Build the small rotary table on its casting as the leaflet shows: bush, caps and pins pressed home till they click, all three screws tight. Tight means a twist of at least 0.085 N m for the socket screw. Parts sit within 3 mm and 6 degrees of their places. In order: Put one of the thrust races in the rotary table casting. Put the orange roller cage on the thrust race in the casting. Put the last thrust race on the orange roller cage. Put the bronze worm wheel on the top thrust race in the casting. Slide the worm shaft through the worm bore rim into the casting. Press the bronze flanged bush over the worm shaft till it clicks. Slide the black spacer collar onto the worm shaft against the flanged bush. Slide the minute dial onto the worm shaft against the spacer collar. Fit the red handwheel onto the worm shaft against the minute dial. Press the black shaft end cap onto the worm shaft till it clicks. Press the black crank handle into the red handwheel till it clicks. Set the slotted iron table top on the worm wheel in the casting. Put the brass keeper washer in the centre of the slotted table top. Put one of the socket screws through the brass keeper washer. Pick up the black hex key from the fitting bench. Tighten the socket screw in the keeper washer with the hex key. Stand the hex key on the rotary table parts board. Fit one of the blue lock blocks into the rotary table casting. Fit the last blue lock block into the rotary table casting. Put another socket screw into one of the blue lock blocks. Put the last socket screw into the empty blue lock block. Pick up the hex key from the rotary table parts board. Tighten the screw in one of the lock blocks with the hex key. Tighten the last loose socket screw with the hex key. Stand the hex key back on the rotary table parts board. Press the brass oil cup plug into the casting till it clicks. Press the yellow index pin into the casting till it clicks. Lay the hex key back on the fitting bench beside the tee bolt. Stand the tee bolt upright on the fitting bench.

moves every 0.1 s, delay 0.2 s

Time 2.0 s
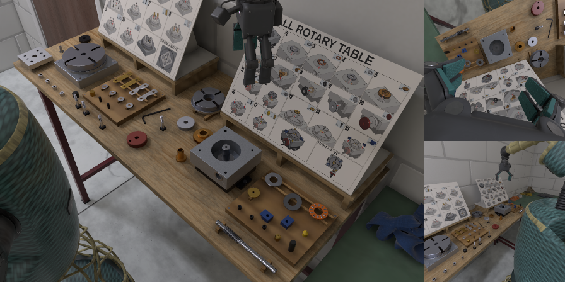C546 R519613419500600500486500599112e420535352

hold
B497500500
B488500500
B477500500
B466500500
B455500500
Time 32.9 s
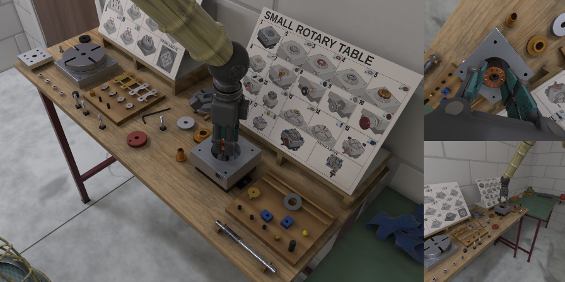C546 R508668417500600500526500597040e432522384

hold
hold
hold
hold
R500499499
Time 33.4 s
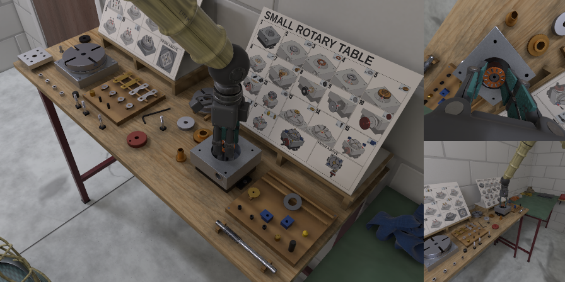C546 R508669417500600500526500597040e433523385

hold
hold
R499500500
R499501500
R499502501
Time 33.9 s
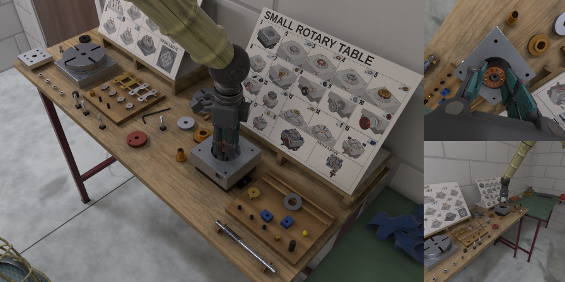C546 R508669417500600500526500597040e433523384

R499503501
R500504501
R500505500
hold
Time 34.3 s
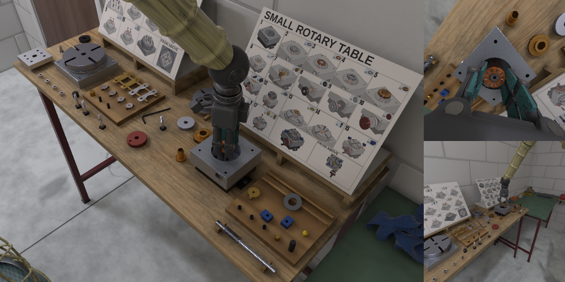C546 R508670417501600500526500597040e433523385

R500506500
hold
hold
hold
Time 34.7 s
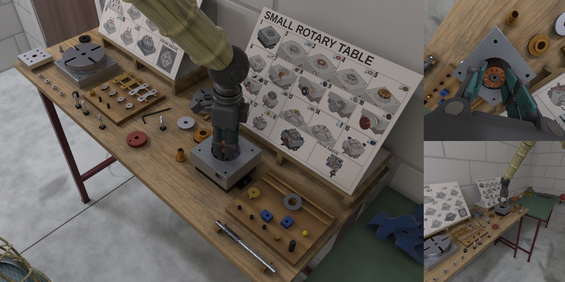C546 R508670417501600501526499597040e434523384

hold
hold
hold
hold
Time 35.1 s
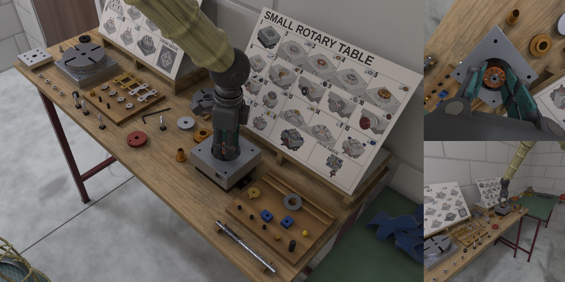C546 R508671417500600500526500597040e434524385

R500499500500500500516
hold
hold
hold
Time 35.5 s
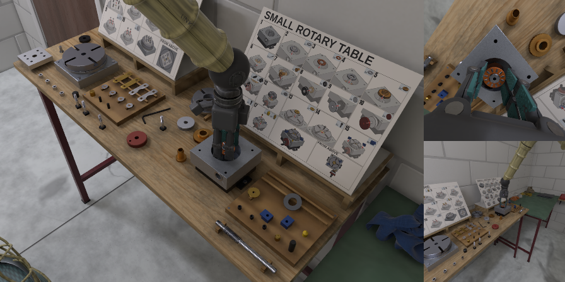C546 R508671417500600500526500597045e434524385

hold
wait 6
R501494498500498500505
R504488496500495500500
R509484490500491499500
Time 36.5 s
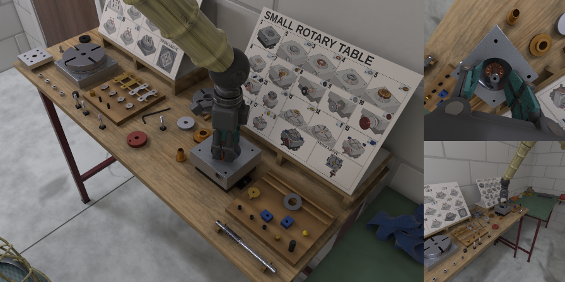C546 R508671417500600500526500597056e434524385

R513484486501487498497
R517490483501485497500
R518498482501485496500
R519502483501485495500
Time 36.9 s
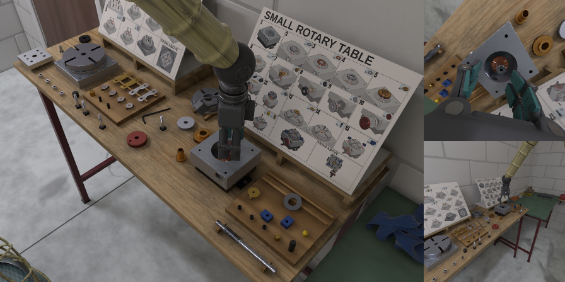C546 R512665413502600501513499599059e434521378

R519501482501484495500
R518501481501484495500
R518502480501484495500
R518502480501484495500
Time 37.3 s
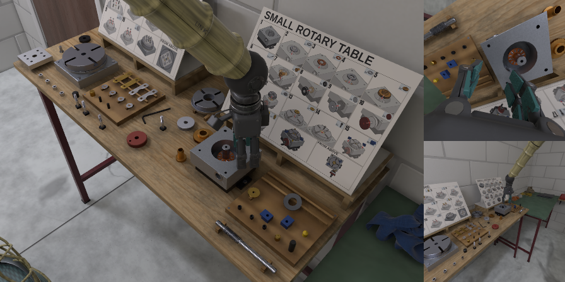C546 R521665405508600504489497599059e439523367

R519502481502484494500
R518502482502484494500
R518501483501485495500
R518501482501485495500
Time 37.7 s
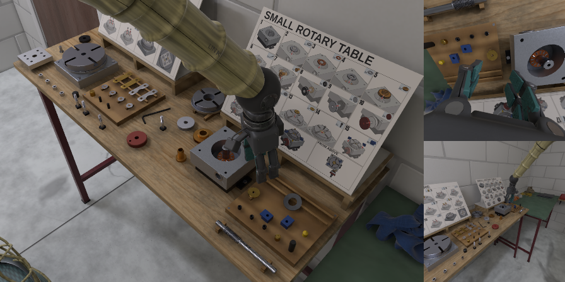C546 R529666396514599508465497594059e443526353

R518502481501484495500e509515460
R518503482501484495500
R518505484501485495500
R515511490501489496500
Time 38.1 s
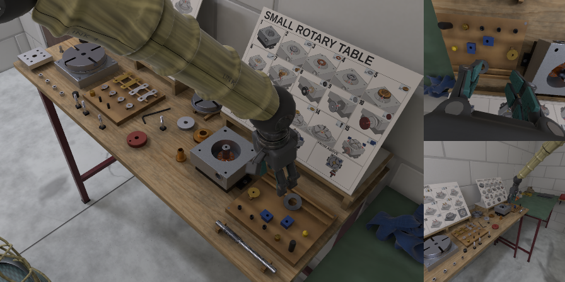C546 R537667388518597514443499582059e447531337

R511516496501494497500
R507519500500497499500
R504518503
R502513503
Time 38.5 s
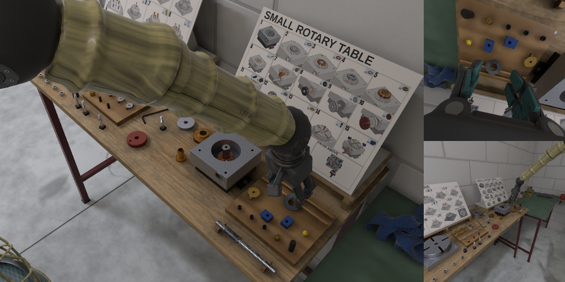C546 R544672383520596519430501571059e452539327

R500508503
hold
R499500501
hold
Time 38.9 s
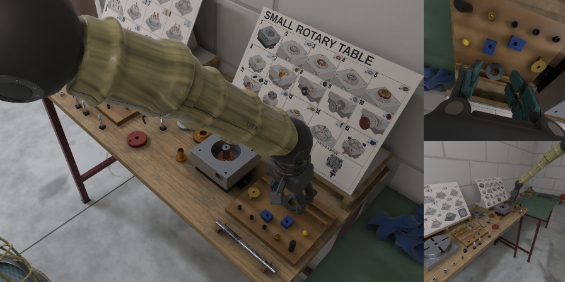C546 R546679384520596519429501571059e455544329

R500499501
hold
hold
hold
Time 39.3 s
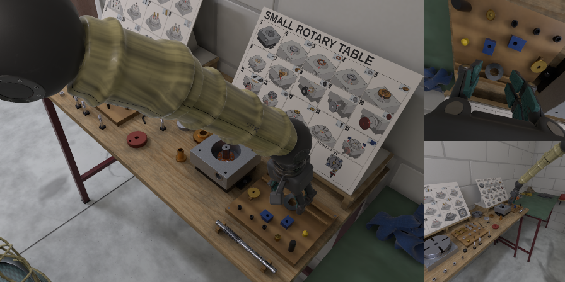C546 R546679385520596519429501571059e455544329

hold
R499499500
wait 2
R499501501
R500503501
R501506501
R502509502
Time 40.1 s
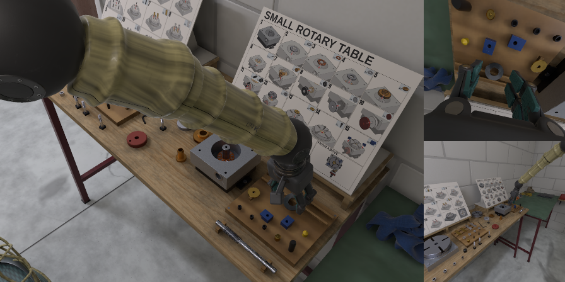C546 R546679385520596519429501571059e455544329

R502510502
R501509502
R500506502
R500504501
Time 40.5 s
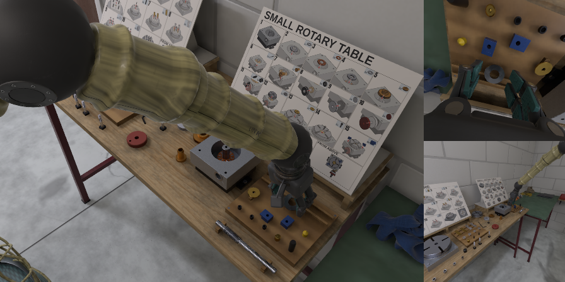C546 R547683385520596519429501571059e457547330

hold
hold
hold
R499499500500500499476
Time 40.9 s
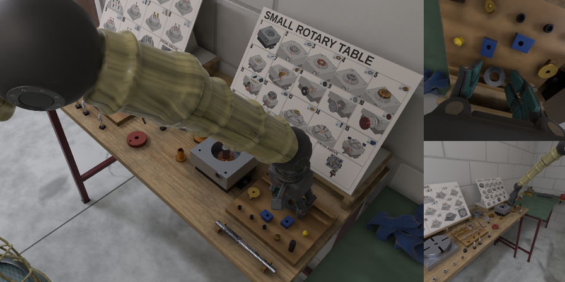C546 R547685386520596519429501571059e458548331

hold
R499499500500500500500
hold
hold
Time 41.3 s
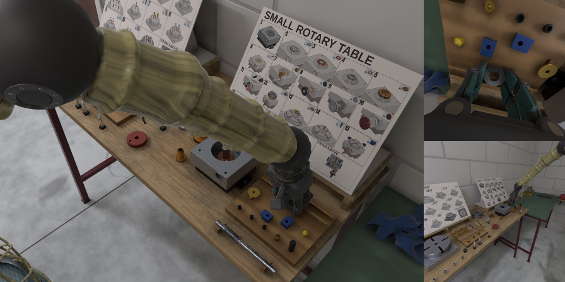C546 R547685386521596519429501571041e458548331

hold
R500500500500500500490
hold
R499500501
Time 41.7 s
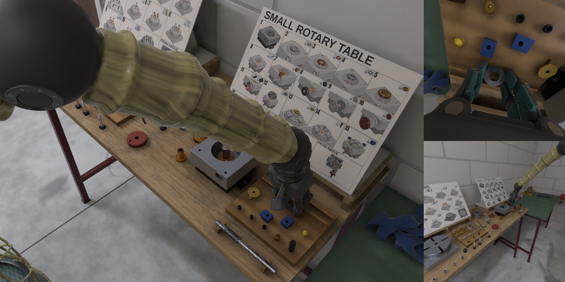C546 R547685386521596519429501571041e458548331

R499500501
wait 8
R499499501
R499497500
R498493499
R497489499
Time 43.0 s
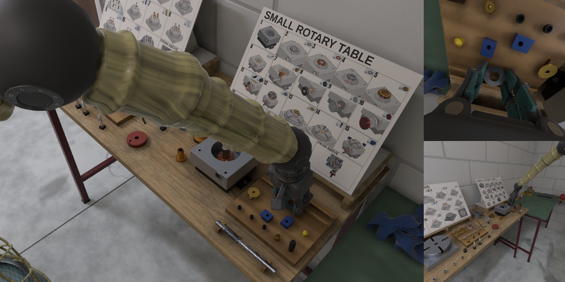C546 R547685386521596519429501571041e458548331

R495481499499502501500
R494474499497505503500
R491468501496508505500
R486466505496510506500
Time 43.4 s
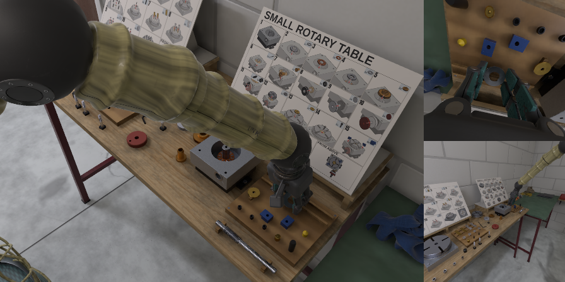C546 R546680385520596519430501572041e456545330

R480472512496510506500e486477522
R475481520496510506500
R473490524497510505500
R473496525498510505500
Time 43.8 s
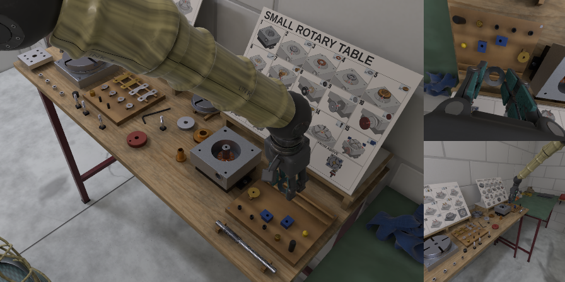C546 R540668387515598511440500580041e449534338

R472498525498509505500
R471497527498508504500
R471497528498508504500
R472497527499509504500
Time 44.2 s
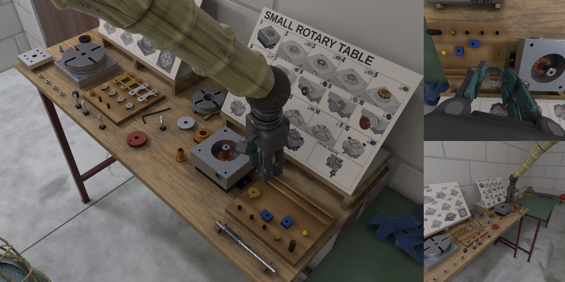C546 R529665397509599506453499588041e444527352

R473497526499509504500e490492523
R474498524498508504500
R475500522498508504500
R480502519499506503500
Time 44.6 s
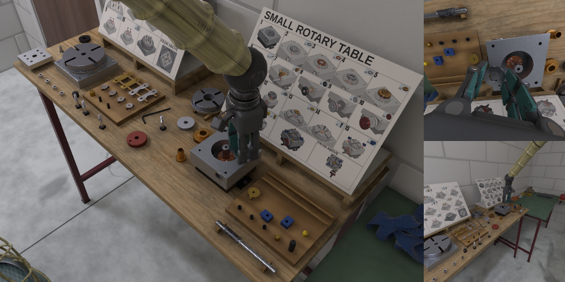C546 R517664409504600502465499594041e439523364

R488505511500504501500
R496508503
R500507500
R500504500
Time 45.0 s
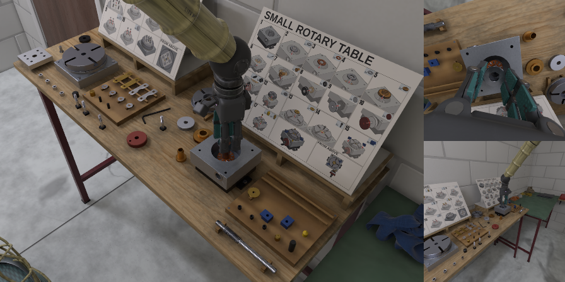C546 R508665417501600500474500597041e436522373

hold
hold
hold
hold
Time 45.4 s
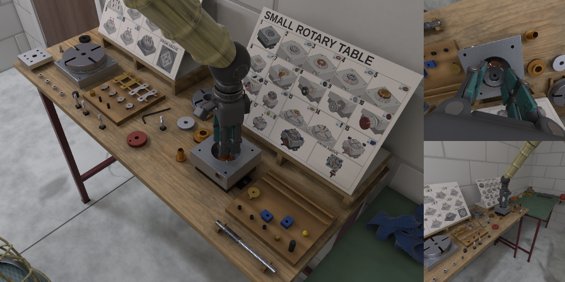C546 R508668417500600500474500597041e437523373

hold
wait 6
R499499501
hold
hold
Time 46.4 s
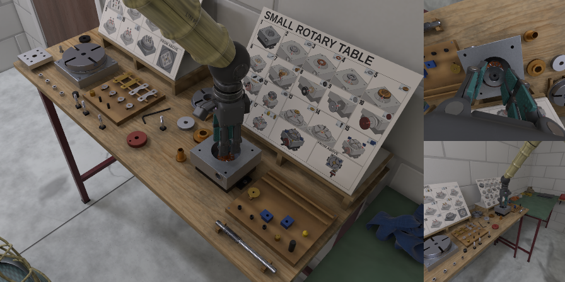C546 R508667417500600500474500597041e437523373

R499500501
hold
R500501501
R500502501
R499503501
R499503500
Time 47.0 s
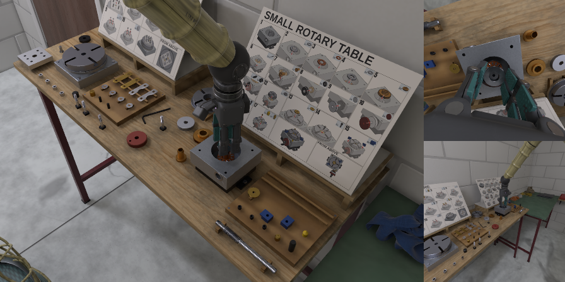C546 R508668417500600500474500597041e437523374

R499503500
R499505500
R499506500
R499507501
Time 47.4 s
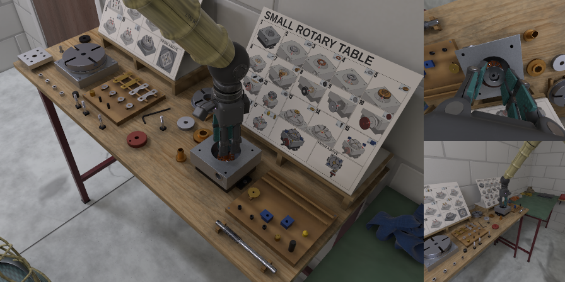C546 R508668417501600500474500597041e437523374

R499507501500500501500
R499507500
hold
R499506500
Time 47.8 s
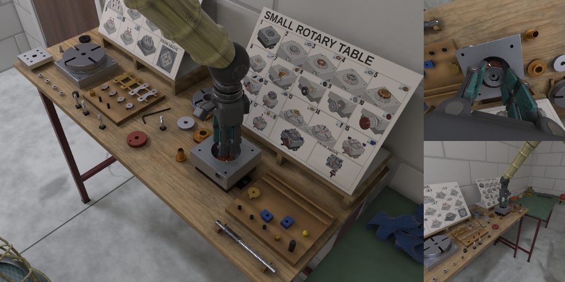C546 R508669418501600500474500597041e437524375

hold
hold
hold
hold
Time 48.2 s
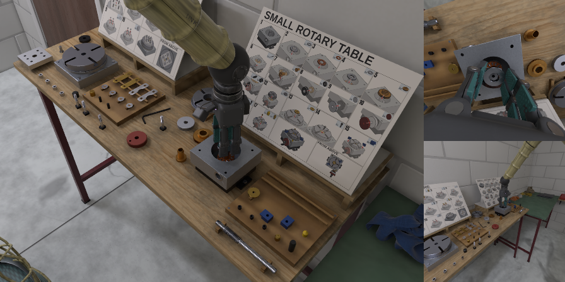C546 R508669418501600500474500597041e438524375

hold
hold
hold
hold
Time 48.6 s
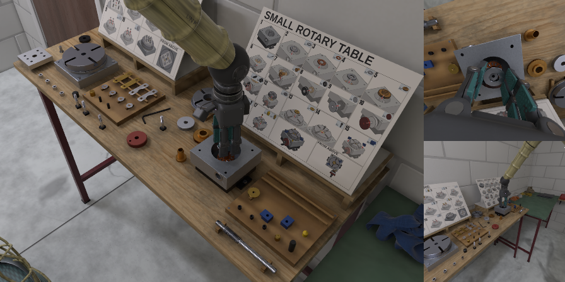C546 R508669418501600500474500597041e438524375

R499504500
R499503500
R499502500
R499501500
R499500500
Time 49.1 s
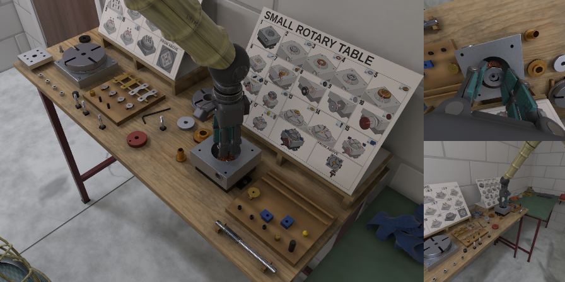C546 R508669418500600500474500597040e438524375

R499499500
R499499499
hold
hold
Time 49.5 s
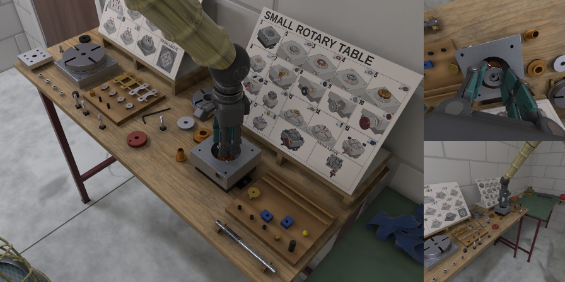C546 R508669417500600500474500597040e438524374

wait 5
R499499501
hold
R500500500
R500500499
hold
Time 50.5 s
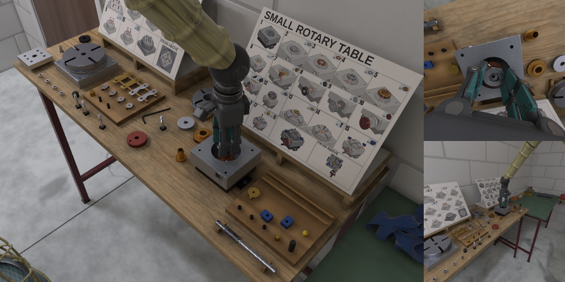C546 R508669417500600500474500597040e438524374

hold
hold
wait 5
R499499500500500500516
hold
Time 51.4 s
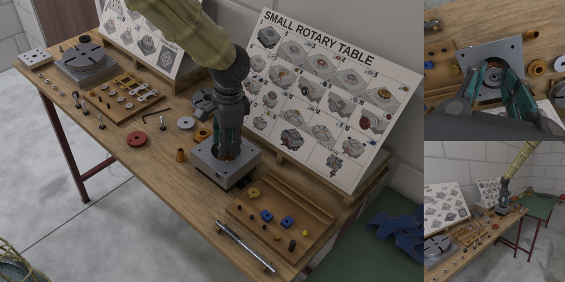C546 R508669417500600500474500597040e438524374

hold
hold
hold
hold
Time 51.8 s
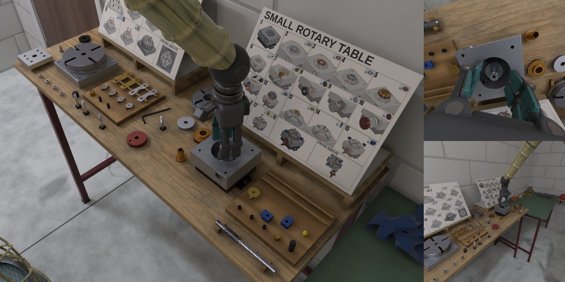C546 R508669417500600500474500597057e438524374

hold
hold
R500500500
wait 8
R499494502500500500490
R497488505
R493484514
R488484523
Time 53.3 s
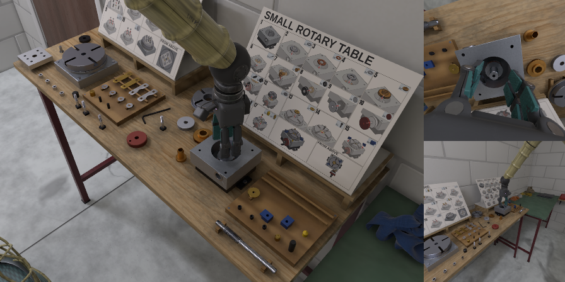C546 R508668418500600500474500597048e437523374

R484491532e490495517
R481499536
R481503537
R480504538
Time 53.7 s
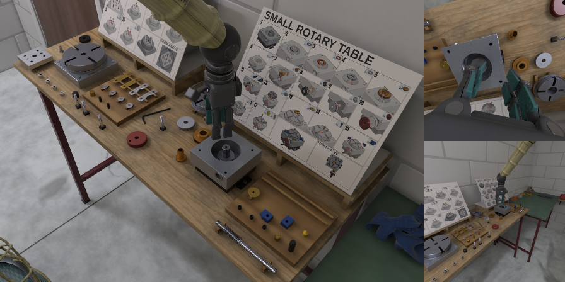C546 R502663429500600500474500597047e433520379

R482509534
R485513529
R491518518
R496520508
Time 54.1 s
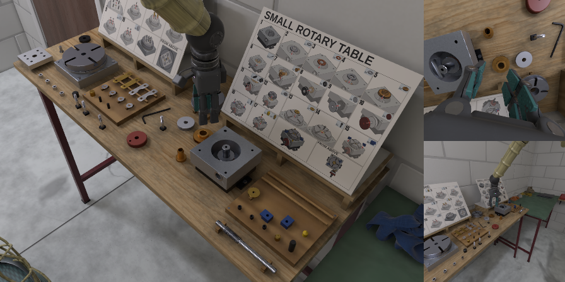C546 R495666444500600500474500597047e429521390

R498520501
R499520500
R500521500
R500522500
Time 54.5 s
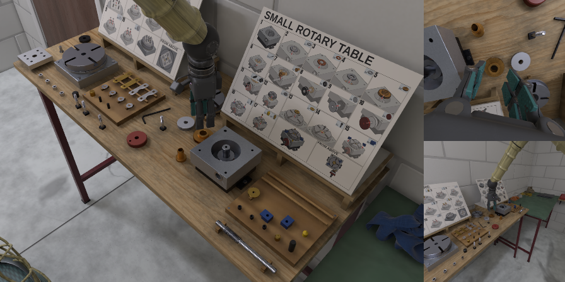C546 R493675447500600500474500597047e431526396

R500520500
R499518499
R500513499
R500508499
